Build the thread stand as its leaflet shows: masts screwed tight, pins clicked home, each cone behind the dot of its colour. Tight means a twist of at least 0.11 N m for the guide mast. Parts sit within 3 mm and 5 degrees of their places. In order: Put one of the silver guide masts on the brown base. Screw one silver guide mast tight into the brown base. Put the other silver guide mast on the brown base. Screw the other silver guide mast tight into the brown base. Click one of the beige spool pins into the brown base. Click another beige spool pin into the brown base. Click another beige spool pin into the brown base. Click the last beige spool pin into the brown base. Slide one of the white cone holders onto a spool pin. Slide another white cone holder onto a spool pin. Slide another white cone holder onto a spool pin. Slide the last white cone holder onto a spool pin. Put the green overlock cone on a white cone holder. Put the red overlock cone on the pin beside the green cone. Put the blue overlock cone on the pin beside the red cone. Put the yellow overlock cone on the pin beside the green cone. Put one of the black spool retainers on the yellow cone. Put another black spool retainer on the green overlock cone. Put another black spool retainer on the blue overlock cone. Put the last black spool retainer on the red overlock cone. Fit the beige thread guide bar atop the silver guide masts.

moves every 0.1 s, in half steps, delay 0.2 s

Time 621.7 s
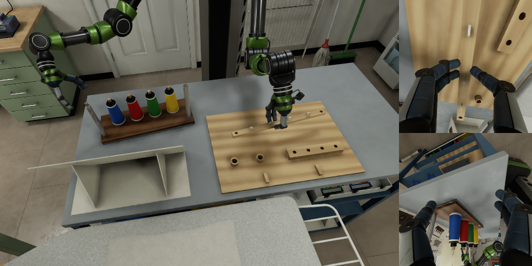C553 R358681441541591494513501599110t500435646i512562647m488563647e401641520 L565676395501600502528501404017t500517644i512483646m488483646e559668483

L460440505497500499500
L454440506497500499500
L448442506497500497500
L444442508
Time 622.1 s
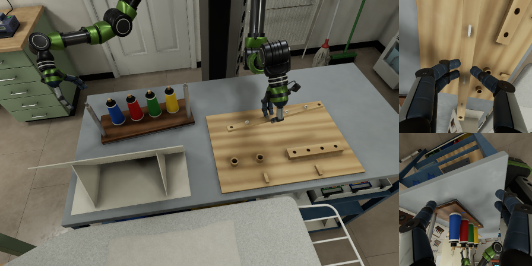C553 R358681441541591494513501599110t500435646i512562647m488563647e401641520 L559667396502600500529500404017t500517644i512483645m488483646e556666479

L442442509497500499500
L440440508496500500500
L435438508
L431438507496502500500
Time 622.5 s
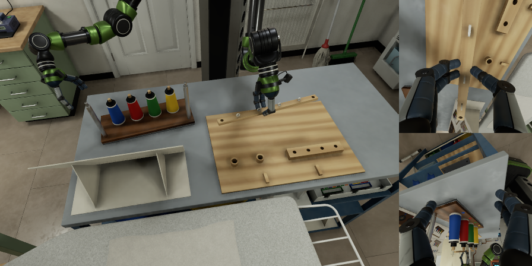C553 R358681441541591494513501599110t500435646i512562647m488563647e401641520 L549658397503600498529497404017t500517644i512483645m488483646e551663475

L426446507
L420454503
L413462502
L409466502
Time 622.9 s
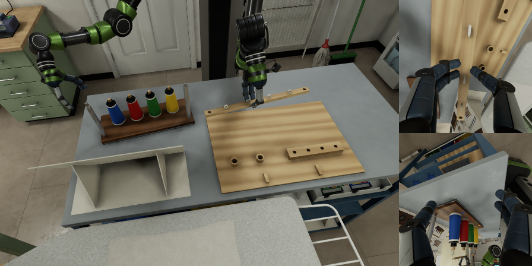C553 R358681441541591494513501599110t500435646i512562647m488563647e401641520 L536648397503600496528495404017t500517644i512483645m488483646e544659470

L406468501500502500500
L404472502
L404474502500502500500
L402478503
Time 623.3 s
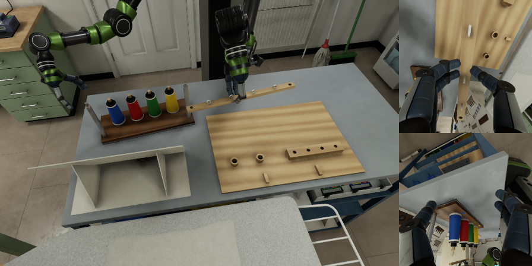C553 R358681441541591494513501599110t500435646i512562647m488563647e401641520 L520643397504600496527495404017t500517644i512483645m488483646e535654467

L402482503501502502500
L401486504503502501500
L403492505
L403494505503502501500
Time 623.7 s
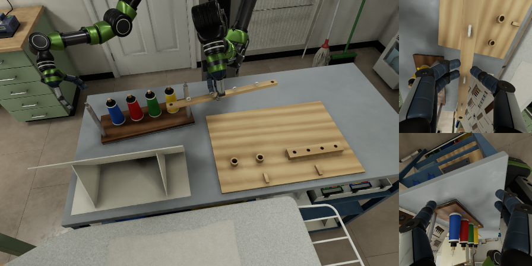C553 R358681441541591494513501599110t500435646i512562647m488563647e401641520 L506640397503600496527496404017t500517644i512483645m488483646e525649466

L405494504
L407494503503502503500
L409494504
L413496502
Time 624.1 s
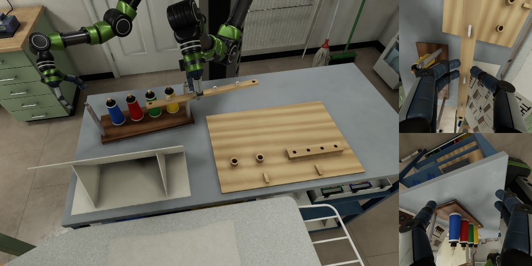C553 R358681441542591494513501599110t500435646i512562647m488563647e401641520 L487639397503600498526497403017t500517644i512483645m488483646e516643466

L415498501503500501500
L419498502
L422500503
L426500505501500502500
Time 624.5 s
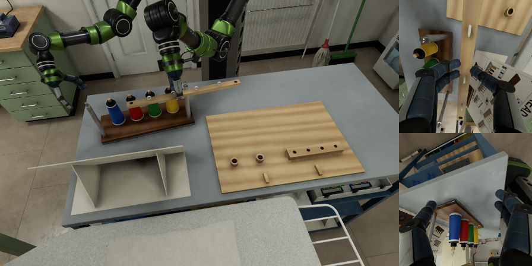C553 R358681442542591494513501599110t500435646i512562647m488563647e401641520 L472639397503600500526499403017t500517644i512483645m488483646e509637466

L430498506
L433498507501500502500
L437498507
L441500510501502502500
